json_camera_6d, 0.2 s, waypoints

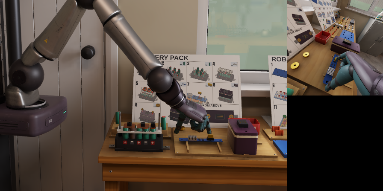R 164 117 1447, 0 82 57, 100 2 -3, 64, tips 15 -7 125, 15 102 125, 6 44 74, -10 40 66, -21 39 60. Base. Camera 475, 1 -98 -22
{"arm": {"position": [0.164, 0.117, 1.447], "rotation": [0.035, -0.566, 0.823, 0.999, 0.017, -0.031], "gripper": 0.064, "thumb": [0.015, -0.007, 0.125], "index": [0.015, 0.102, 0.125], "middle": [0.006, 0.044, 0.074], "ring": [-0.010, 0.040, 0.066], "little": [-0.021, 0.039, 0.060]}, "base": [0.000, 0.000, 0.000]}

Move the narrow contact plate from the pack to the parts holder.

{"arm": {"position": [0.163, 0.111, 1.445], "rotation": [0.042, -0.560, 0.827, 0.999, 0.019, -0.037], "gripper": 0.068, "thumb": [0.015, -0.007, 0.124], "index": [0.015, 0.100, 0.125], "middle": [0.006, 0.043, 0.073], "ring": [-0.010, 0.040, 0.066], "little": [-0.021, 0.039, 0.059]}, "base": [0.000, 0.000, 0.000]}
